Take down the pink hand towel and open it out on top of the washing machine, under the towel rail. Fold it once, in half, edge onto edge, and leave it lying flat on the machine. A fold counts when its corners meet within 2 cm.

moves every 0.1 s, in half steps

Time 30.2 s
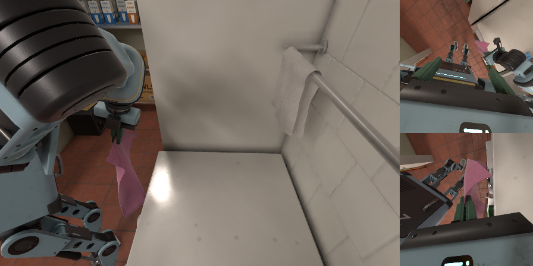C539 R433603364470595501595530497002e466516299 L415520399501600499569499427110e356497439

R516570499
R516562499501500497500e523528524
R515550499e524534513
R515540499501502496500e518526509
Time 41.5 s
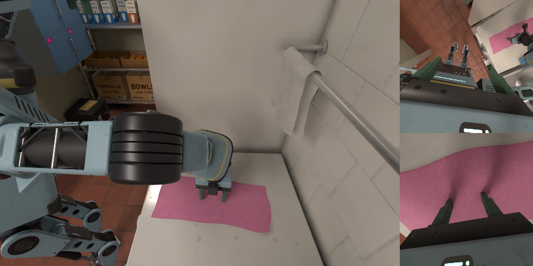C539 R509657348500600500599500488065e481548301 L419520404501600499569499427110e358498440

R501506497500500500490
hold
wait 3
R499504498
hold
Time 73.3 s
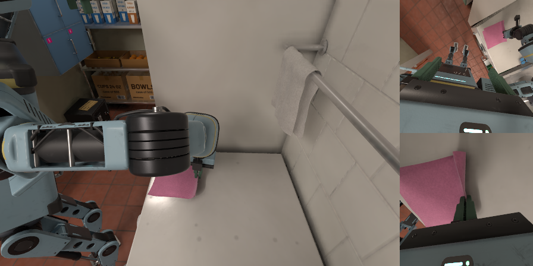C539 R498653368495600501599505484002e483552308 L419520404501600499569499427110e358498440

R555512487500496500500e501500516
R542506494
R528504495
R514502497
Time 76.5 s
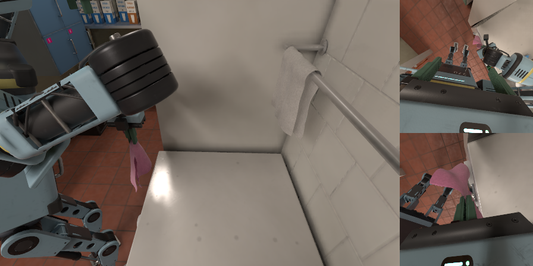C539 R439617378501600500600499493002e477529320 L419520404501600499569499427110e358498439

R494542502e511526519
R498536501499500503500e509524514 Le499498498
R500524500
R502514499
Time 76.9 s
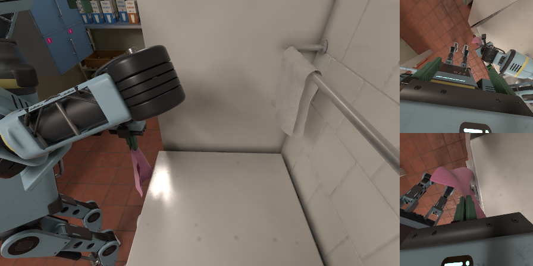C539 R439625378500600500600500493002e479534323 L419520404501600499569499427110e358498439

R499512498
hold
hold
hold
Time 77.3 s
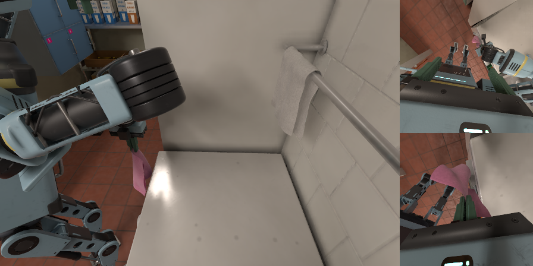C539 R439626378500600500600500493002e479535324 L419520404501600499569499427110e358498439

hold
hold
hold
hold
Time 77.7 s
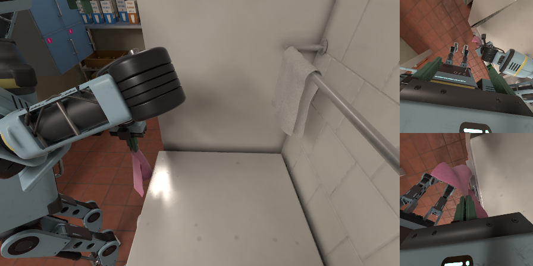C539 R438626378500600500600500493002e479535324 L419520404501600499569499427110e358498439

hold
hold
hold
hold
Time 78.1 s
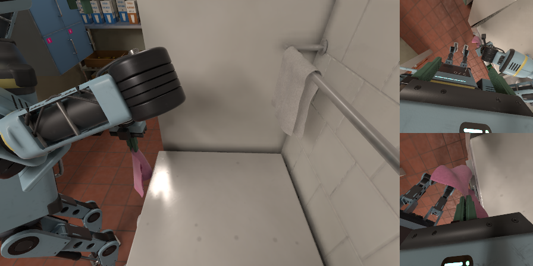C539 R439626378500600500600500493002e479535324 L419520404501600499569499427110e358498439

hold
hold
hold
hold
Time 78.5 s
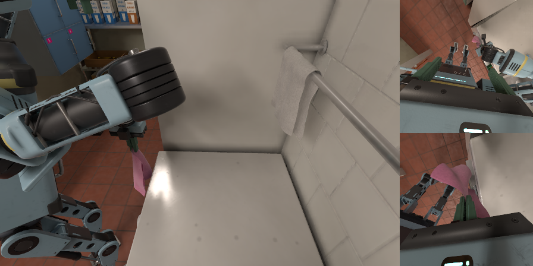C539 R439626378500600500600500493002e479535324 L419520404501600499569499427110e358498439

hold
hold
hold
hold
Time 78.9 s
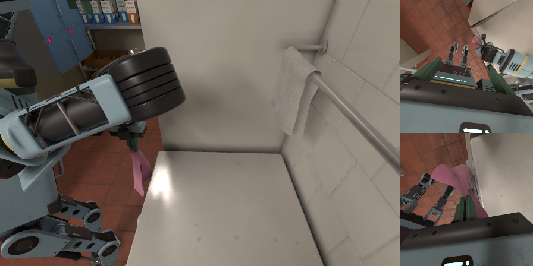C539 R439626378500600500600500493002e479535324 L419520404501600499569499427110e358498439

hold
hold
R500500500499502498500
R501500502501504496500
R501500502500508494500e499504511
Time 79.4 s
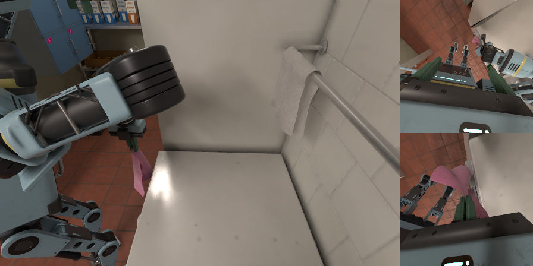C539 R439626378502600500600498490002e479534325 L419520404501600499569499427110e358498439

R499502503499510492500
R501502504499512490500e503508516
R504502505499512490500
R509504501498512494500
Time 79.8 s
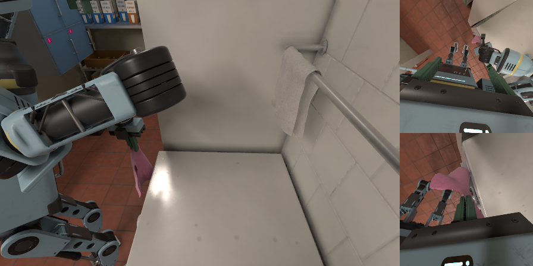C539 R439627379508600499598492482002e479536328 L419520404501600499569499427110e358498439

R517506500499508498500
R527508499500506500500
R534512499501502502500e509516471
R535516498501500504500e510526469
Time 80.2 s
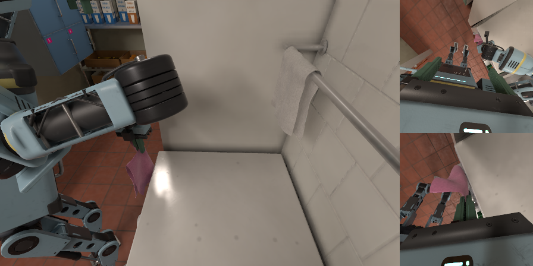C539 R444628379508600498597492479002e480538325 L419520404501600499569499427110e358498439

R540522499501500504500e509524471
R544532498502498506500e507522472
R548534498502496506500e504512475
R548538498502494506500
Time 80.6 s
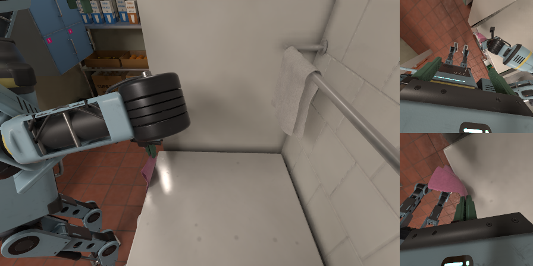C539 R455636379503600499598497481002e481542319 L419520404501600499569499427110e358498439

R548542498502494506500
R555538500501492504500
R559534499501492504500
R564532497501492504500
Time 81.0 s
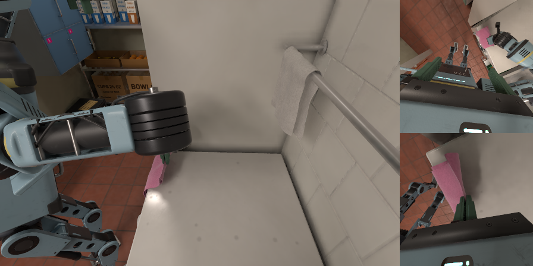C539 R467644378499600500599501486002e483547315 L419520404501600499569499427110e358498439

R567528498502494506500
R569526497500492506500
R570524499501492504500
R568522500501494504500
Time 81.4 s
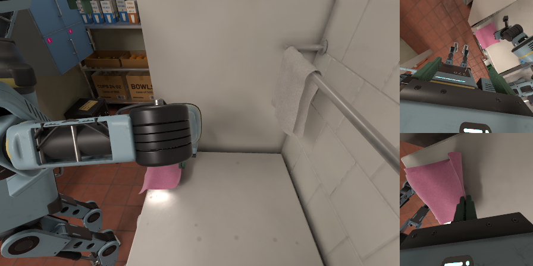C539 R482650378495600501600505492002e483552313 L419520404501600499569499427110e358498439

R565520499500494506500e502506512
R563518497500496506500e502500523
R563514499502496506500
R561512500502496506500
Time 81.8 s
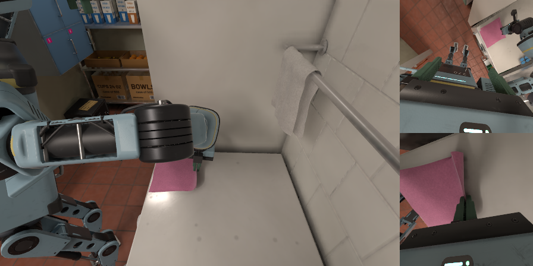C539 R496653378489599501599511495002e484554316 L419520404501600499569499427110e358498439

R556514497500498506500
R542512498499498504500
R527508499501498504500
hold
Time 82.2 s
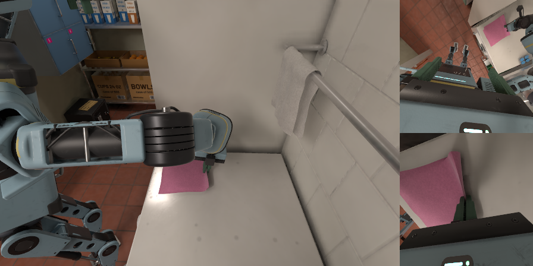C539 R504655377486599501599514497002e484559319 L419520404501600499569499427110e358498439

hold
R500500500
hold
R500500500500500500510
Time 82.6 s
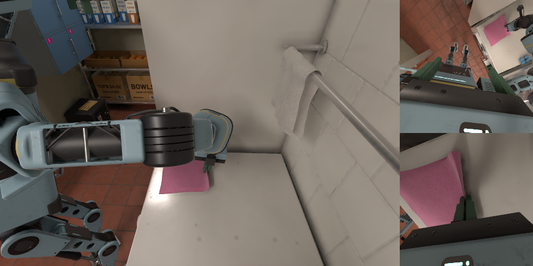C539 R504655377486599501599514497002e484559319 L419520404501600499569499427110e358498439

R500500500499500498507
R500500500498500494518
R501500502499500490500
R501500502500502487531
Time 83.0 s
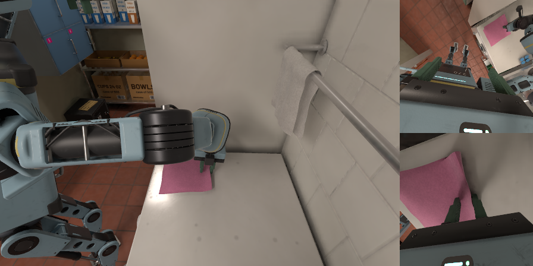C539 R504655377491600500600509496035e484558319 L419520404501600499569499427110e358498439

R501500502500502487500
R503500501500502487518
R508500504500502487500
R512500504499502490500
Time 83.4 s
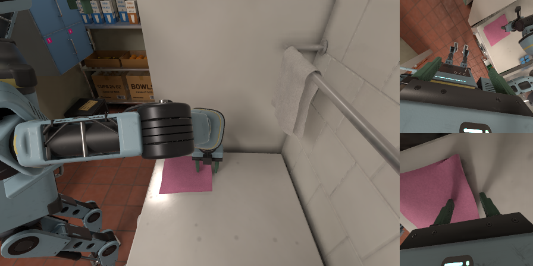C539 R505656378500600500600500495060e484555319 L419520404501600499569499427110e358498439

R518502509
R524502509499502498500
R527502510499502498500
R527502512
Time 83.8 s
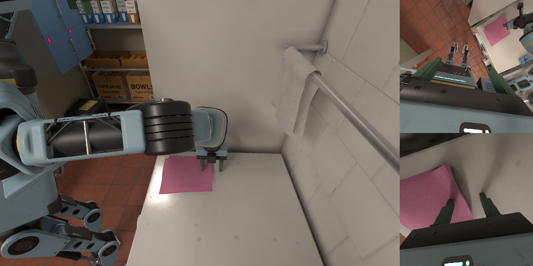C539 R510656380502600500600498493060e484556322 L419520404501600499569499427110e358498439

R527502512501500497500
R527502510501500496500
R529498509
R530498509
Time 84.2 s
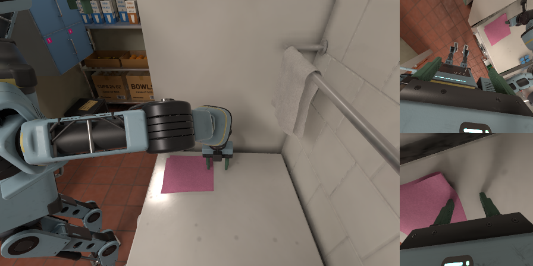C539 R517656382504600500600496493060e484558326 L419520404501600499569499427110e358498439

R528496507501500496500
R523492507
R516478503499500496500
R507464495499502496500
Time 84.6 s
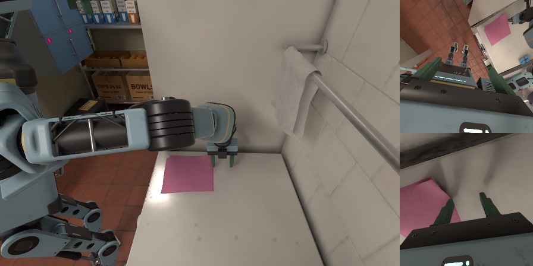C539 R521654383506600500600494494060e484558327 L419520404501600499569499427110e358498439

R502454493501502496500
R499452490501500496500
R499462492
R501474496499500498500
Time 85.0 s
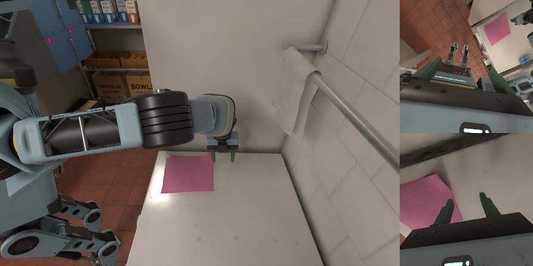C539 R521644381510600500599490493060e483552323 L419520404501600499569499427110e358498439

R499488498
hold
hold
hold
R491502505501500502492
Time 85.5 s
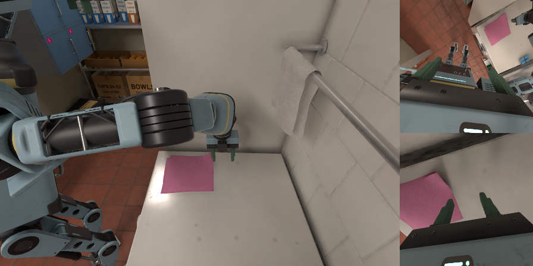C539 R521643381510600500599490493060e483550322 L419520404501600499569499427110e358498439

R483504512503500503474
R476504521508500504500
R469506526508498506474
R465508527508498506500
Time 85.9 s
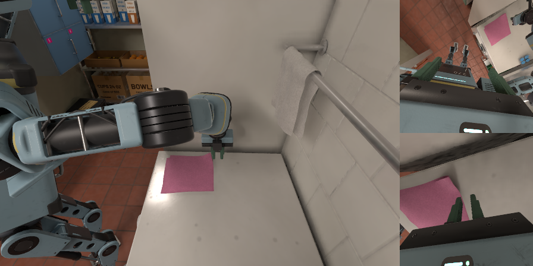C539 R515644386506600505600494493017e483551322 L419520404501600499569499427110e358498439

R465508527510500505487
R469510528510500505500
R473514526508500506495
R482520527506500506500
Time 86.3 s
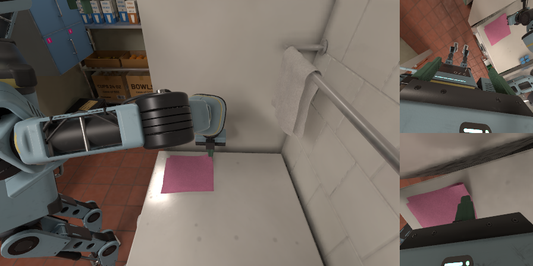C539 R508646392503599511600498493000e483552323 L419520404501600499569499427110e358498439

R490526527506500504500
R500524519505500502500
R506518511503500503500
R512514504
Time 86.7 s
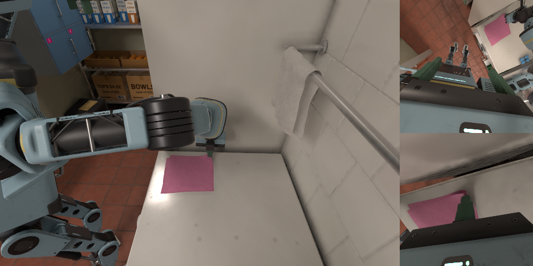C539 R509651395500599514600501493000e484556327 L419520404501600499569499427110e358498439

R515512501
R515510501
R515512501
R513514500
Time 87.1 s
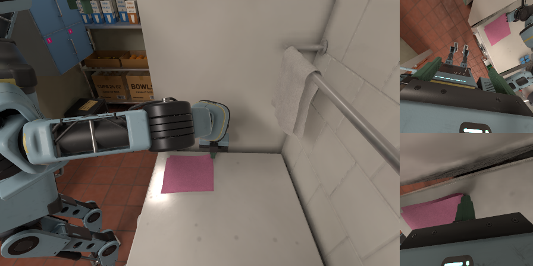C539 R512653396500599514600501493000e484559328 L419520404501600499569499427110e358498439

R511512501e498504511
R511512501e497498516
R513512502e498498518
R508512499e498500513
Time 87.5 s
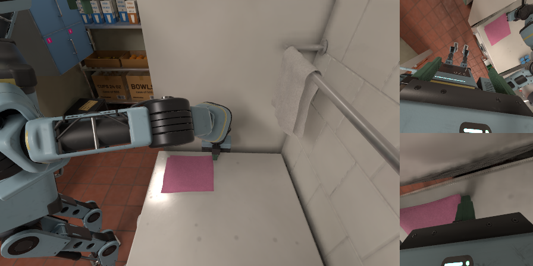C539 R514657396500599514600501493000e483560331 L419520404501600499569499427110e358498439

R506504500e498498507
R504502501
R500496500
R499480498
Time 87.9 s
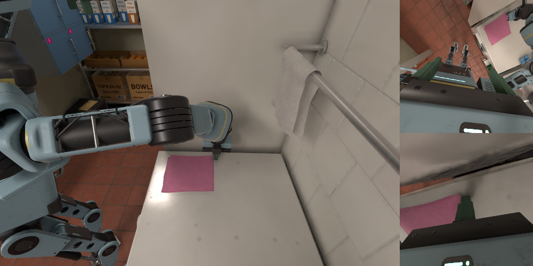C539 R515656396500599514600501493000e483559332 L419520404501600499569499427110e358498439

R499462496497500499510
R492452490496498499500
R480450479494498500524
R469448464492498501500
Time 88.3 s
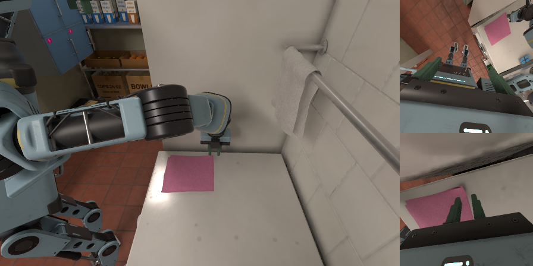C539 R512645392500599511600500494031e483552329 L419520404501600499569499427110e358498439

R456448454490498501530
R451450449487496500500
R451450449487496500520
R460458459490498501500
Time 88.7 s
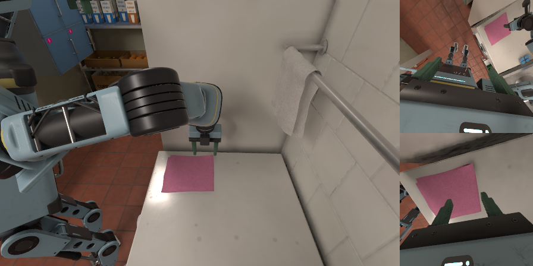C539 R502634382500600503600500496065e481541319 L419520404501600499569499427110e358498439

R471472472
R486488484496500501500
R496496495
hold
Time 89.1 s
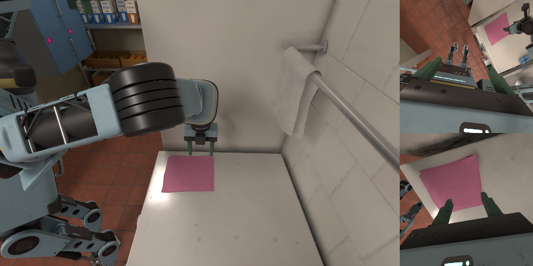C539 R499632379500600501600500496065e480537315 L419520404501600499569499427110e358498439

hold
R497490492500500500505
R493476481500500500516
R489456468499500498500
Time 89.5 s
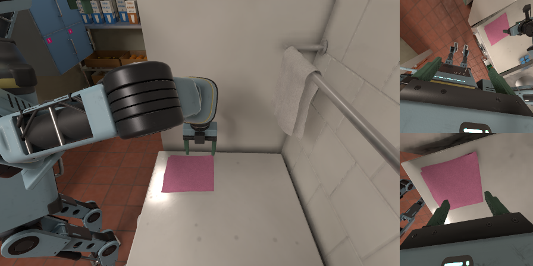C539 R498628376500600500600500496081e479536313 L419520404501600499569499427110e358498439

R486442458499498498513
R484434453499500498500
R482432449499500498511
R482432449499500498500
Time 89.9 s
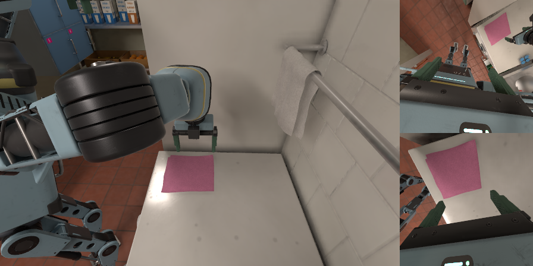C539 R495615367502600501600498497106e475531298 L419520404501600499569499427110e358498439

R484438453497500499504
R488452466497500499500
R493470479
R497486491
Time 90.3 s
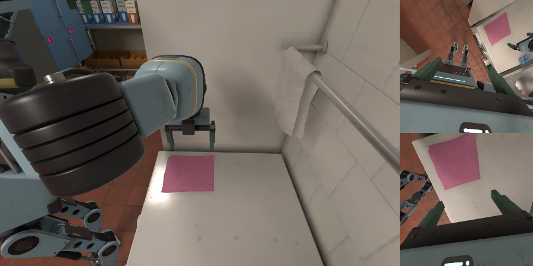C539 R492604359503600500600497497110e471529288 L419520404501600499569499427110e358498439

R499496496500500500500
hold
hold
hold
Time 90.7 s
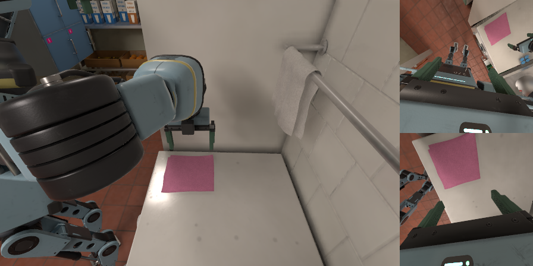C539 R492604359503600500600497497110e471529287 L419520404501600499569499427110e358498439

hold
hold
hold
hold
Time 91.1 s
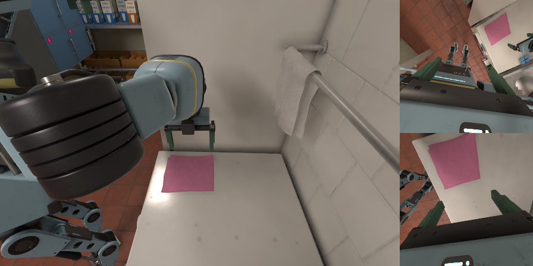C539 R492604359503600500600497497110e471529287 L419520404501600499569499427110e358498439

hold
